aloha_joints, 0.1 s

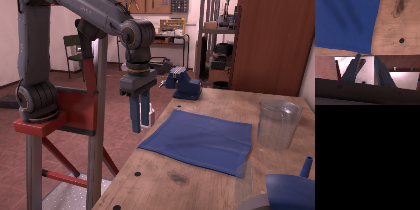R joints -78 12 101 0 67 -3, 195 521 961, 0 0 -100, 99 -16 0, 40. Torso joints 480. Camera 762 771 1301, -87 -30 -40, -32 95 -1
[-1.364, 0.218, 1.756, 0.002, 1.172, -0.044, 0.31, 0.480]

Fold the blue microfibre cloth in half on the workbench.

[-1.349, 0.224, 1.748, 0.002, 1.174, -0.102, 0.31, 0.480]
